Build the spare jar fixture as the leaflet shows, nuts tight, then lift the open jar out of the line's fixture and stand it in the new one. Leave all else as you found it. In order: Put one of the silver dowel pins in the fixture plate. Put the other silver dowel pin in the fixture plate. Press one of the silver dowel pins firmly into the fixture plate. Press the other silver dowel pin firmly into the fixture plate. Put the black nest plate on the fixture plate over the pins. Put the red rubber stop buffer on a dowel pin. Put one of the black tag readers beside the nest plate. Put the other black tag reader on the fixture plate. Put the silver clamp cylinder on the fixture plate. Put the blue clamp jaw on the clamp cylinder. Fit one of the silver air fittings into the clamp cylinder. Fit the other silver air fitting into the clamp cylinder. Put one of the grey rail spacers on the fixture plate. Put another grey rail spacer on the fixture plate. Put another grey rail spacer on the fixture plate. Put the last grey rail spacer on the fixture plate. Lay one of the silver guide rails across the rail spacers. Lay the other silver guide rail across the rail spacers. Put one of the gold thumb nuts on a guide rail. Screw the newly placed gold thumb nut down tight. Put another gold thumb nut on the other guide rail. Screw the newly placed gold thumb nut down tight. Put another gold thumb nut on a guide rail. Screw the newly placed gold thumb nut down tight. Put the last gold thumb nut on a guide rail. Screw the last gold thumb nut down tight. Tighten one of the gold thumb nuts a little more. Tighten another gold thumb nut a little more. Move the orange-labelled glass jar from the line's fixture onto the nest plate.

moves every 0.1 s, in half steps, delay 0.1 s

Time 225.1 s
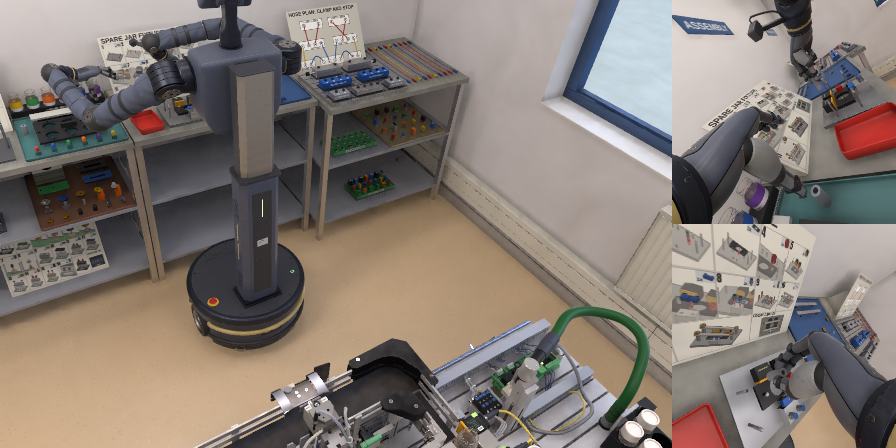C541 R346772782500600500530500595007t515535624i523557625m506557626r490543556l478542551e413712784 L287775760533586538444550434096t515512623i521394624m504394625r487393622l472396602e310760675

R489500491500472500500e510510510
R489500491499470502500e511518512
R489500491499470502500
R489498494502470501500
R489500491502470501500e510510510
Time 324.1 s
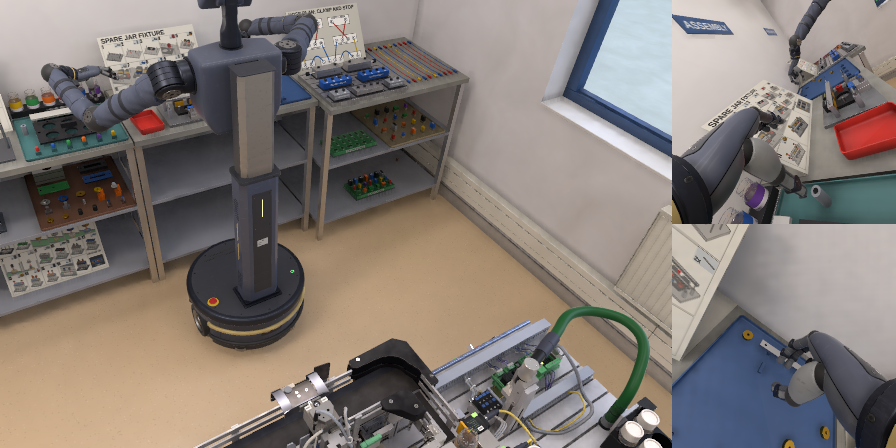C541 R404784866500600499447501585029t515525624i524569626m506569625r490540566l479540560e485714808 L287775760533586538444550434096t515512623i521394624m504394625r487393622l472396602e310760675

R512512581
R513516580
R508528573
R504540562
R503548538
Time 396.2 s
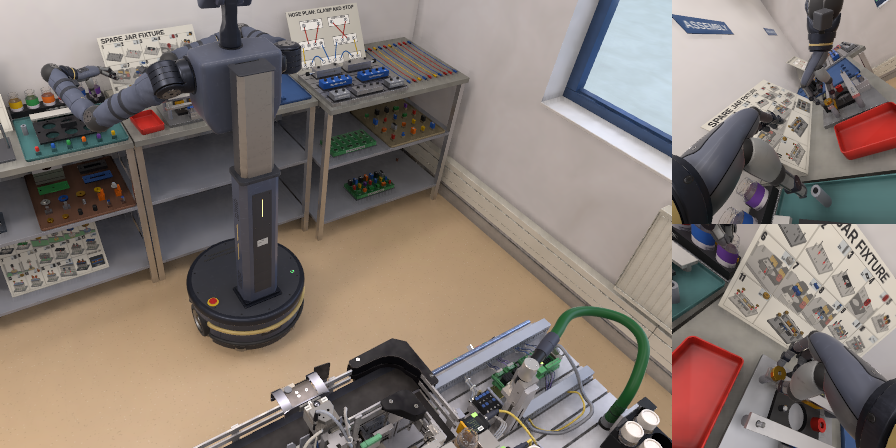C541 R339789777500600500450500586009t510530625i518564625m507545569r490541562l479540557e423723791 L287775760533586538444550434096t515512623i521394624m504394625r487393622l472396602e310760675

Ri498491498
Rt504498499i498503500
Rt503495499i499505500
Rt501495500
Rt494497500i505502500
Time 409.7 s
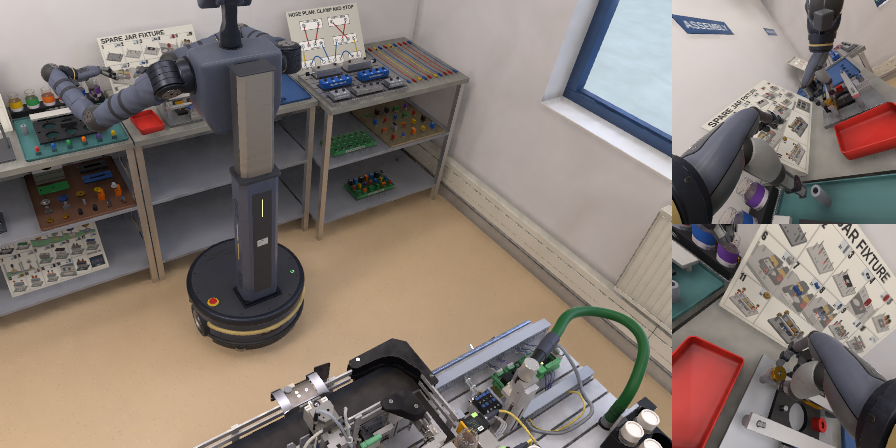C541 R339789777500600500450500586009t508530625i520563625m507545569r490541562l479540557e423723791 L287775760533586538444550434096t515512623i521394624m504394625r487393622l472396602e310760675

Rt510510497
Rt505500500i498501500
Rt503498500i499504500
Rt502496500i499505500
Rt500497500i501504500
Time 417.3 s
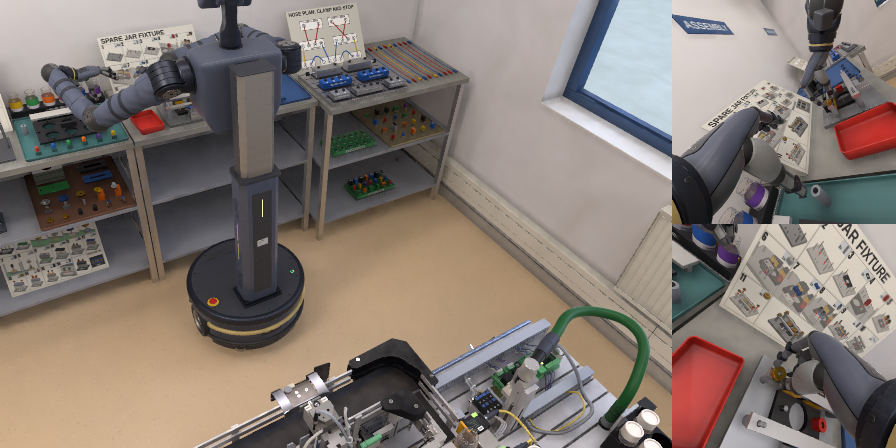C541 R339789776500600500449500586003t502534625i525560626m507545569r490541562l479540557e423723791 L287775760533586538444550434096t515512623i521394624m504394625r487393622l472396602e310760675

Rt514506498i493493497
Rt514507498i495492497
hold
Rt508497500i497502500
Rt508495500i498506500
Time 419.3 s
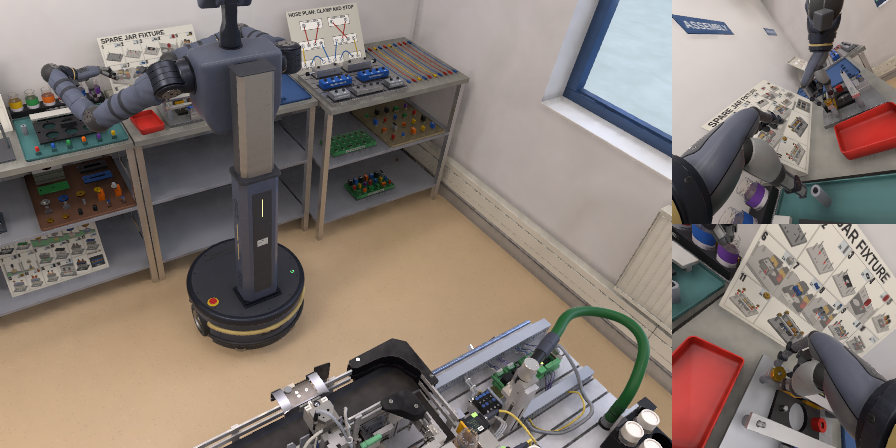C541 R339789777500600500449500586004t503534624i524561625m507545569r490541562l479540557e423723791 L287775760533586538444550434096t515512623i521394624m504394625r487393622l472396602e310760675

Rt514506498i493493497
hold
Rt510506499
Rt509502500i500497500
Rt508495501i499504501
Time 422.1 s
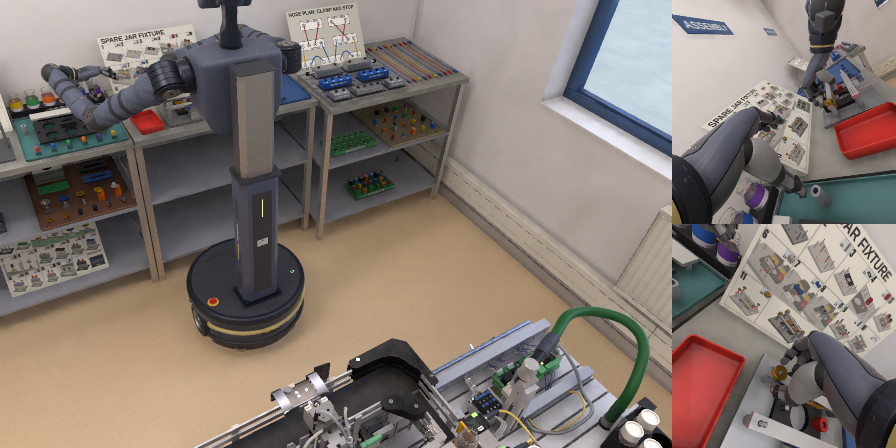C541 R339790776500600500450500586020t515523625i516571626m506543574r490540566l479539560e422724791 L287775760533586538444550434096t515512623i521394624m504394625r487393622l472396602e310760675

hold
R502502501
hold
R500500500
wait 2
R500498500
R502496501
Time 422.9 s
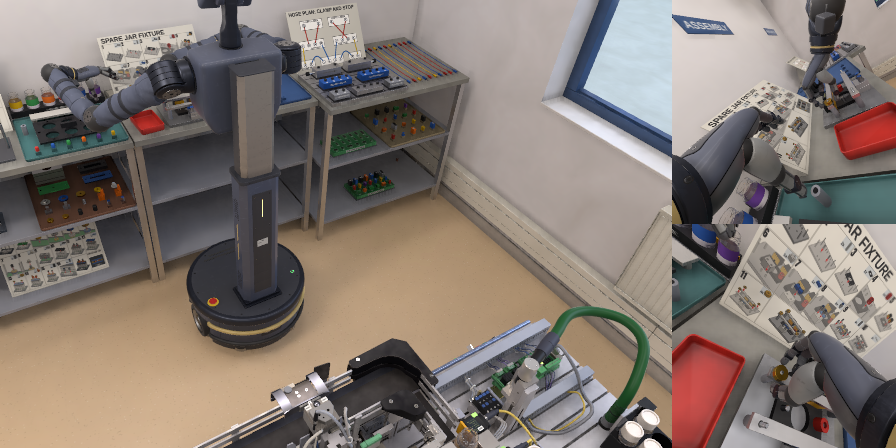C541 R339790776500600500450500586020t515523625i516571626m506543574r490540566l479539560e422724791 L287775760533586538444550434096t515512623i521394624m504394625r487393622l472396602e310760675

R502496501
R502496501
R500496500
R500496500
hold
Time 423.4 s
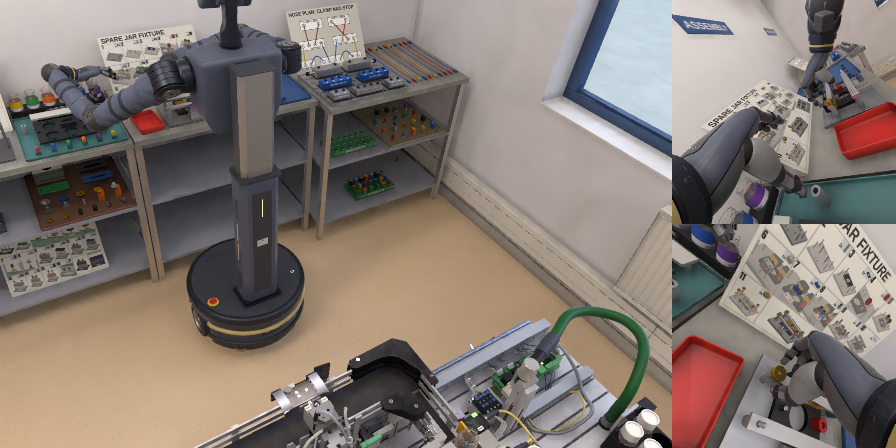C541 R339789777500600500450500586020t515523625i516571626m506543574r490540566l479539560e423723791 L287775760533586538444550434096t515512623i521394624m504394625r487393622l472396602e310760675

R503498500
hold
hold
Rt500502500i500498500
Rt500507500i500494500
hold
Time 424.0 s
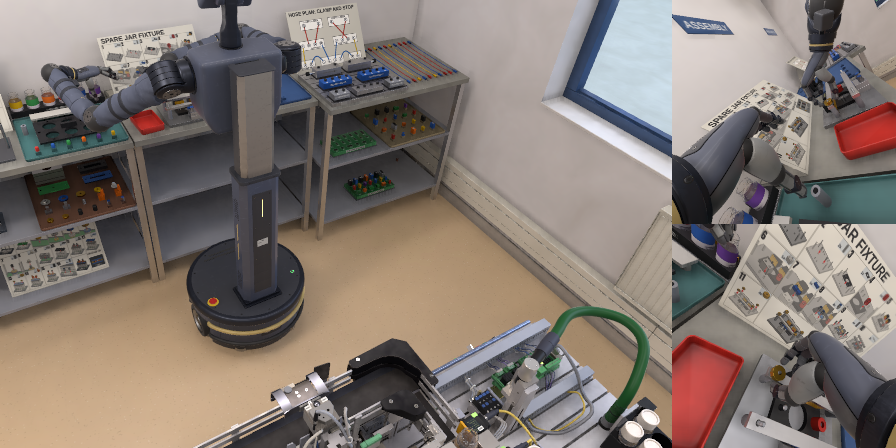C541 R339789777500600500450500586017t515524625i516570626m506543574r490540566l479539560e423723792 L287775760533586538444550434096t515512623i521394624m504394625r487393622l472396602e310760675

Rt500506500i500494500
Rt500501500i500494500
Rt500502499i500497499
Rt500506498i500493498m500500499l500501499
R500500500t501512497i501489496m500500497r500500497l500500498
Rt501515496i502486496l501500497
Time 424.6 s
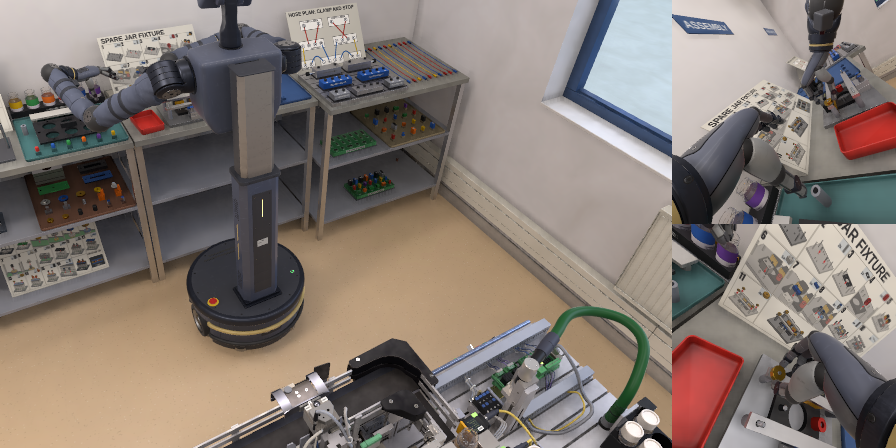C541 R339789777500600500450500586011t515528624i515564625m506544573r490540565l479539559e423723792 L287775760533586538444550434096t515512623i521394624m504394625r487393622l472396602e310760675

Rm500500497l501500497
Rm500500497r500500497
Rm500500497l501500497
Rm500500497r500500497
hold
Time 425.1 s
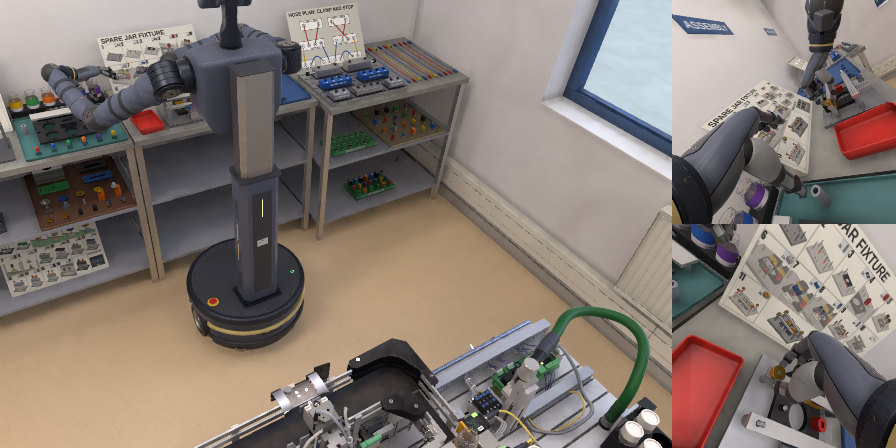C541 R339789777500600500450500586010t515529624i516564626m506544568r491540560l480539555e423723792 L287775760533586538444550434096t515512623i521394624m504394625r487393622l472396602e310760675

Rm500500497r499500497l500500498
hold
hold
Rm500500497r500501498l500501499
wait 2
Rm500501499r500502499l500501499
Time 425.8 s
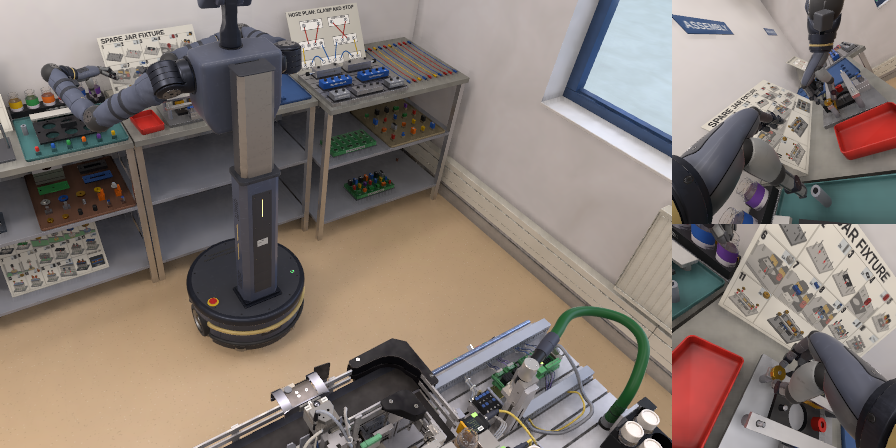C541 R339789777500600500450500586010t515529624i516564626m506544563r490541557l479540552e423723792 L287775760533586538444550434096t515512623i521394624m504394625r487393622l472396602e310760675

hold
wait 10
R500500500500504500500
R500500500500514500500
R500498500500524500500
R500500500500530500500
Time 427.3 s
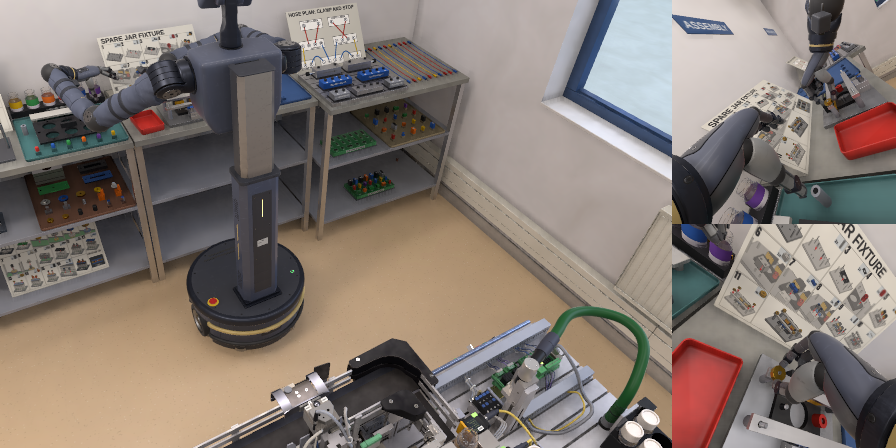C541 R339789777500600500458500591010t514529624i516564626m506545563r490542556l478541551e421724790 L287775760533586538444550434096t515512623i521394624m504394625r487393622l472396602e310760675

R500500500500530500500
R500498500500530500500t504512497i501489497r499501499l500501499
R500500500500530500500t505513496i501488496
R500500500500530500500t506512497i501490497
R500498500500530500500t506513497i501489497
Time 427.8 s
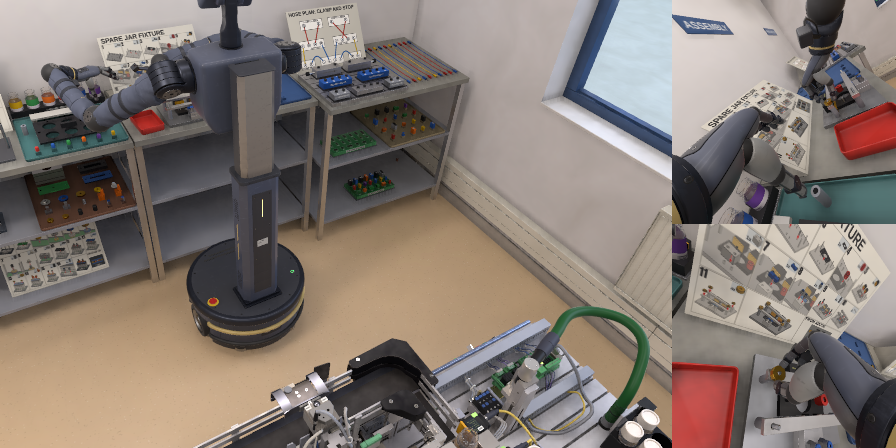C541 R339789777499600500486500599010t512529624i516563625m506545563r490543555l478542551e416726785 L287775760533586538444550434096t515512623i521394624m504394625r487393622l472396602e310760675

R498498499500530500500t507514497
R498500499500532500500
R500500500500532500500
R500500500500528500500t509514496i501489496
R497500500500516500500
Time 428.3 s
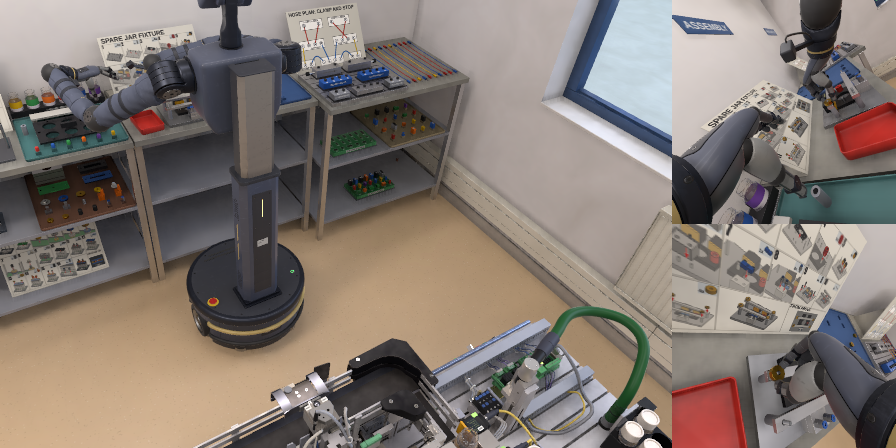C541 R340789777500600500515500599008t511530624i515562625m506545563r490543555l478542551e411727779 L287775760533586538444550434096t515512623i521394624m504394625r487393622l472396602e310760675

hold
hold
R500500500500500500500t507509498i501493498
Rt502503500i500498500
Rt499499500i500501500
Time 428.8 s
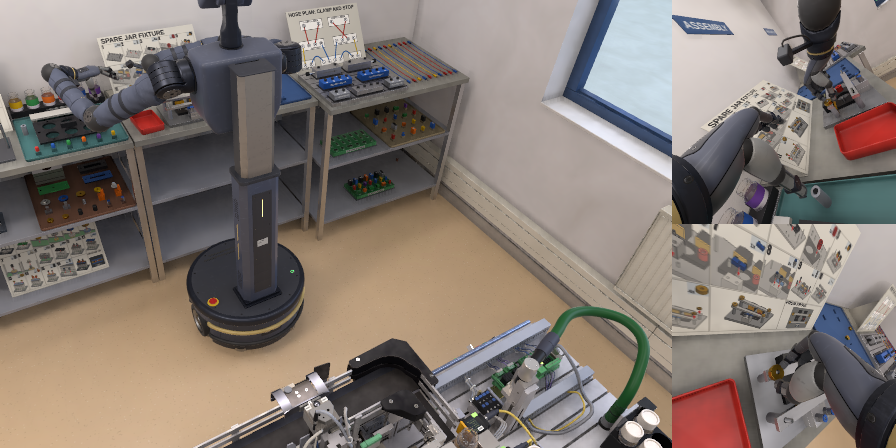C541 R340789777500600500517500599008t512530624i515562625m506545563r490543555l478542551e411728779 L287775760533586538444550434096t515512623i521394624m504394625r487393622l472396602e310760675

Rt499497500i500503500
Rt500496500i500503500
Ri500503500
hold
R500500500t502499500m500499505r500499502l500499501
Rt503499500i500501500m500499506r500498506l501498505
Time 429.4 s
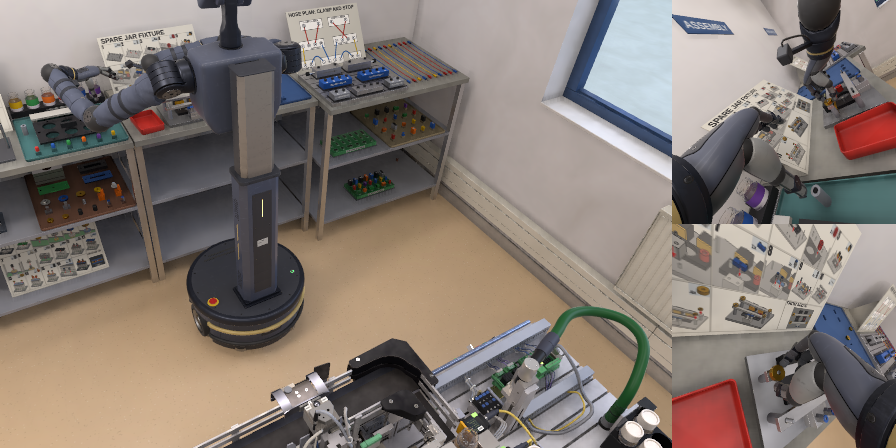C541 R340789777500600500517500599014t510526624i515567625m506545563r490543555l478542551e410728779 L287775760533586538444550434096t515512623i521394624m504394625r487393622l472396602e310760675

Rt504499500i500501500m500500506r500498504l500498504
Ri500501500m500500503r500499507l501499506
Rm500500502
Rm500500502r500499505l501500504
Rm500500502r500500502
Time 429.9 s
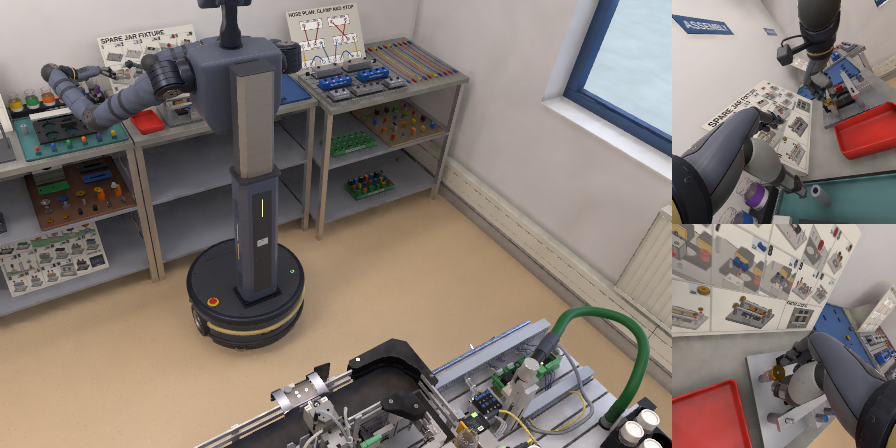C541 R340789777500600500517500599016t514525624i515568625m506544570r490541564l479540558e410728779 L287775760533586538444550434096t515512623i521394624m504394625r487393622l472396602e310760675

Rm500500502r500500502
Rm500500502
Rm500500502
Rm500500502
Rm500500502
hold
R500500500500494500500
R498500499500472500500
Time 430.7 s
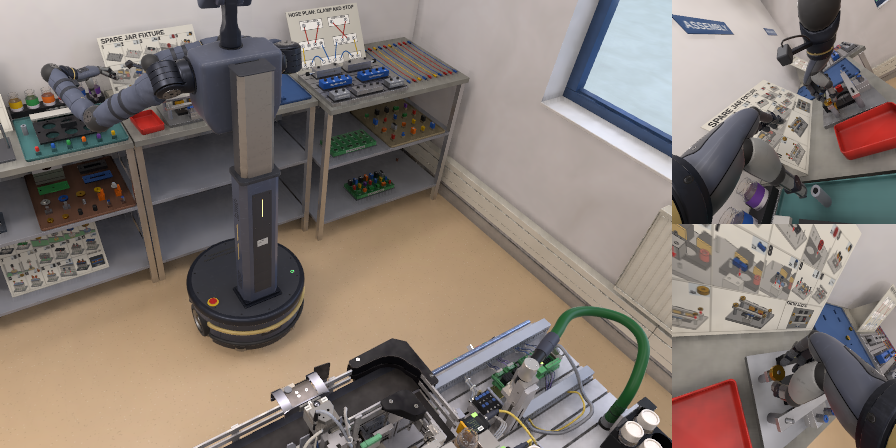C541 R340790777500600500515500599015t515525624i515568625m507543574r490541566l479540559e411728779 L287775760533586538444550434096t515512623i521394624m504394625r487393622l472396602e310760675

R498500499500450500500
R500500497500440500500
R501498496500440500500
R501498496500440500500
R500500497499440502500
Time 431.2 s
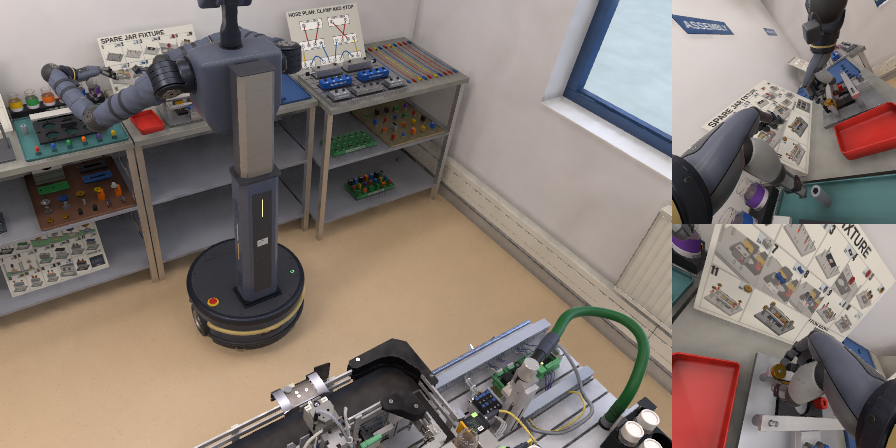C541 R339789776500600501462500593016t515525624i515569625m507543574r490541566l479540559e419723789 L287775760533586538444550434096t515512623i521394624m504394625r487393622l472396602e310760675

R500500497497440500500
R501500498498440499500
R501500498500446500500i500498500
R501498498499468502500
R500498497499490502500
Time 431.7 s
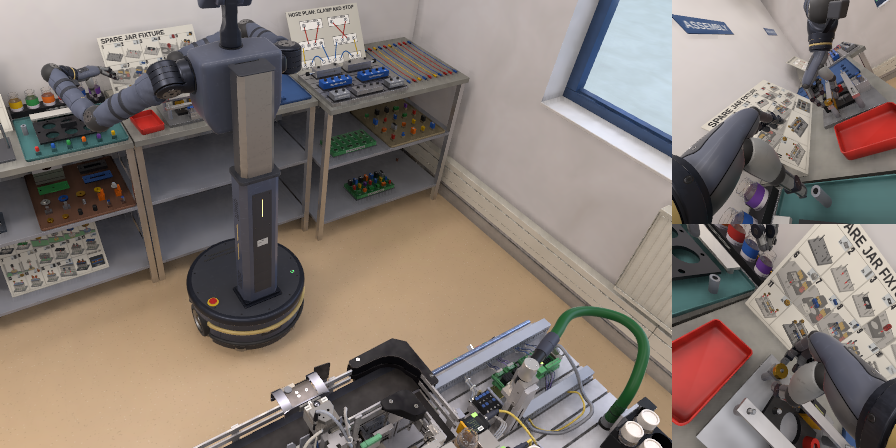C541 R340789775501600500423500564017t515525624i515570626m507543574r490541566l479540559e428720796 L287775760533586538444550434096t515512623i521394624m504394625r487393622l472396602e310760675

Ri500496500
R500500497
hold
R501500498i500496499
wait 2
Ri501495499
R501500498
Rt501503500i501497499
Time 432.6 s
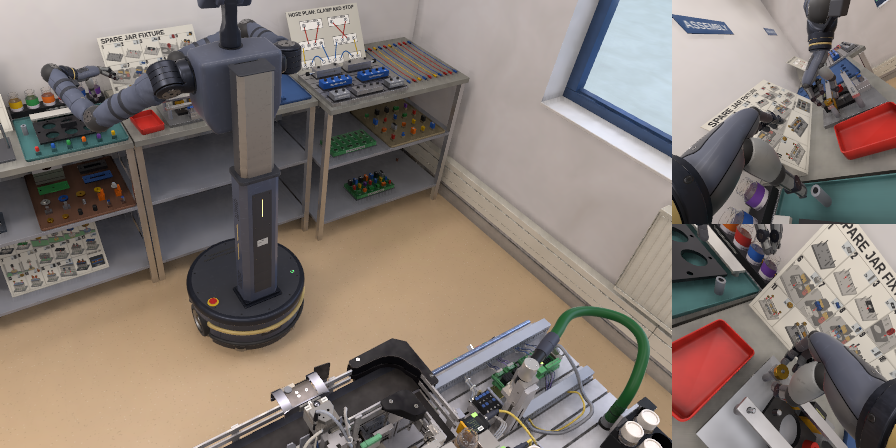C541 R339790775500600500423500564015t515526624i515569625m507544574r490541566l479540559e428720796 L287775760533586538444550434096t515512623i521394624m504394625r487393622l472396602e310760675

Ri500498500
Ri500499500
Rt500503501i500499500
R500500500
Rt499503500
Rt500505500
Rt500505500i500499500
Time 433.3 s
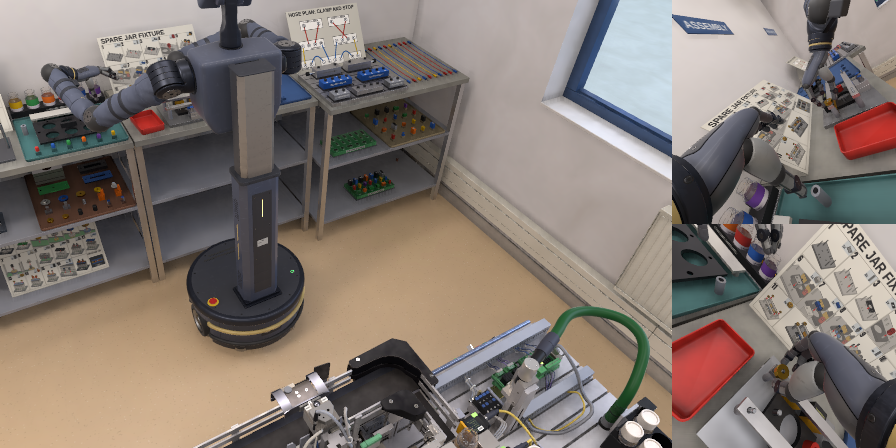C541 R339790775500600500423500564011t515531624i515570626m507544574r490541566l479540559e428720796 L287775760533586538444550434096t515512623i521394624m504394625r487393622l472396602e310760675

hold
Rt500502499i500495499
Rt500506497i501490498m500500498r500500498l500500499
Rt501510496i502486497m500500497r500500497l500500497
Rm500500497
Rt501511497i502487497m500500497r500500497
Rm500500497r500500497l501501498
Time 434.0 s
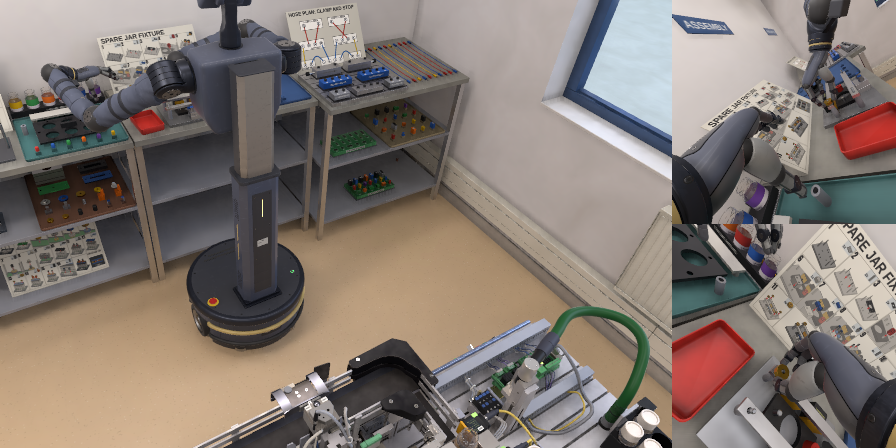C541 R339790775500600500423500564008t515533624i515568626m507544571r490540563l479540556e428720796 L287775760533586538444550434096t515512623i521394624m504394625r487393622l472396602e310760675

Rm500500497l501501498
Rt501512497m500500497r500500497l501501498
Rm500500497l500500498
Rt501512496m500500497r500501497l500500498
Rm500500497l500500498
hold
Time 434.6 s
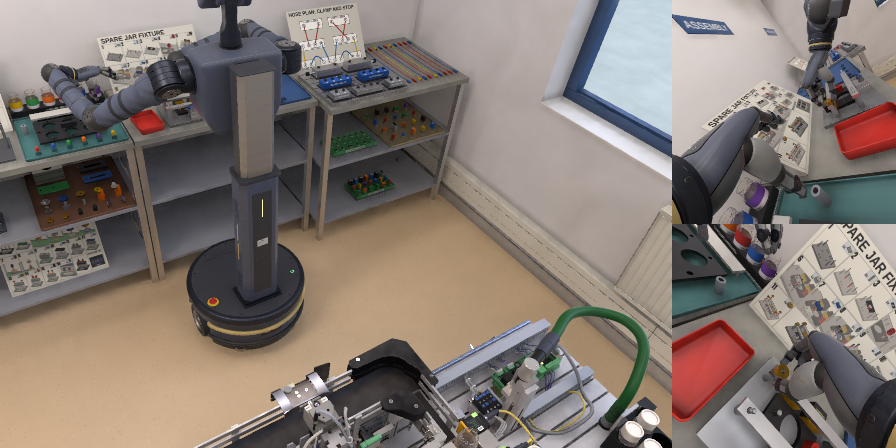C541 R339790775500600500423500564008t516533624i515568626m507544566r490541559l479541553e428720796 L287775760533586538444550434096t515512623i521394624m504394625r487393622l472396602e310760675

Rm500501498r500501498l500501498
hold
hold
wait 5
R500498500500506500500
R500498500500528500500
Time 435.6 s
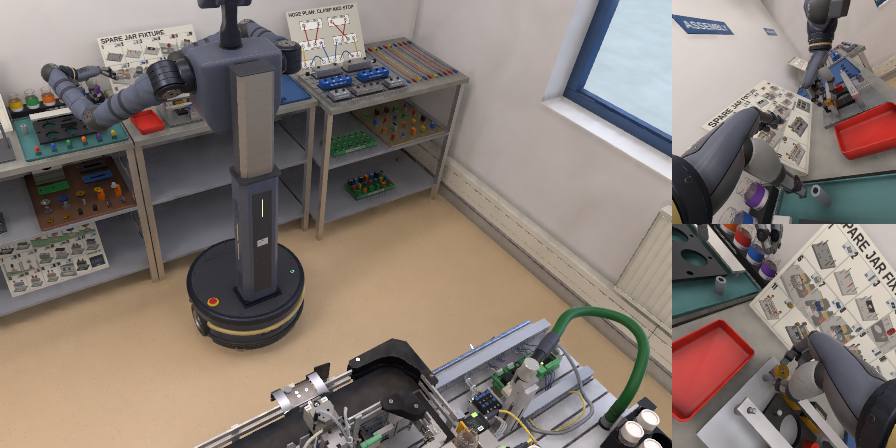C541 R339790775500600500424500565008t516533624i515568626m507545563r490542556l478542551e428720795 L287775760533586538444550434096t515512623i521394624m504394625r487393622l472396602e310760675

R500500500500550500500
R502500501500560500500
R502500501501562498500
R500500500501560498500
R501500498500560500500t505511497i500489497r500501499
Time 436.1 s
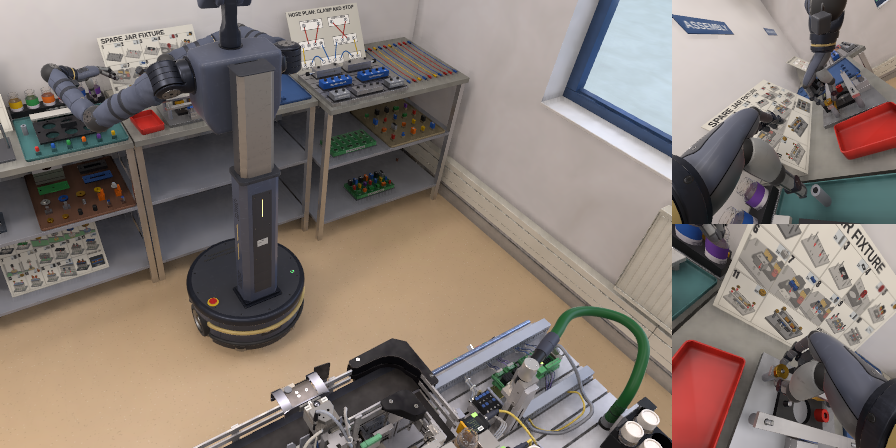C541 R339790775500600500468500595008t511533624i516568626m507545563r490542556l478542551e418723787 L287775760533586538444550434096t515512623i521394624m504394625r487393622l472396602e310760675

R501498498500560500500t507512497i500487497
R500500500500560500500t508512497
R497500497500554500500t508512497
R497498497500532500500t509512497i502489497
hold
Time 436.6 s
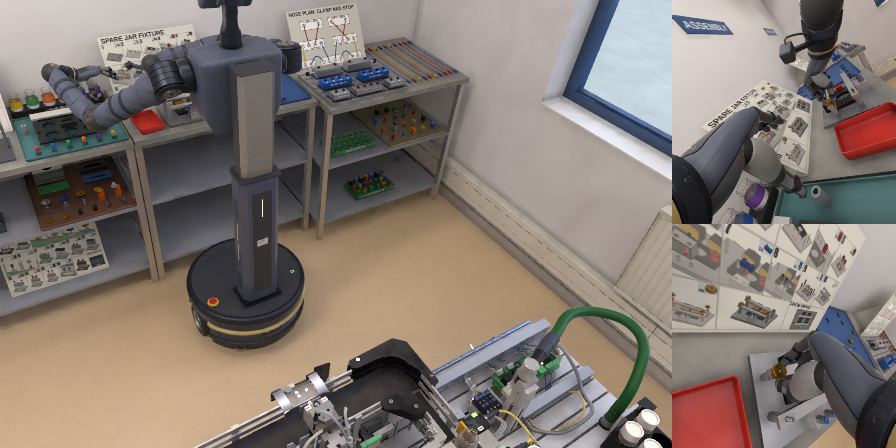C541 R339790776500600500517500599007t511533624i515567626m507545563r490543556l478542551e410726778 L287775760533586538444550434096t515512623i521394624m504394625r487393622l472396602e310760675

hold
hold
R500500500500500500500t507508498i501492498
Rt501502500i500498500
Rt499499500i500502500
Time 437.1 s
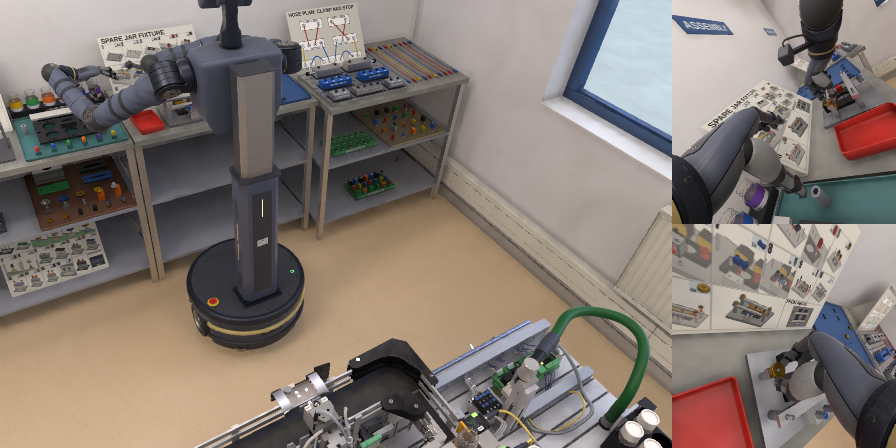C541 R340790775500600500518500598007t513533624i515567625m507545563r490543556l478542551e410726778 L287775760533586538444550434096t515512623i521394624m504394625r487393622l472396602e310760675

Rt499497500i500503500
Rt500497500i500503500
R497500500
hold
Rt501496500i500499500m500499505r500498504l500499503
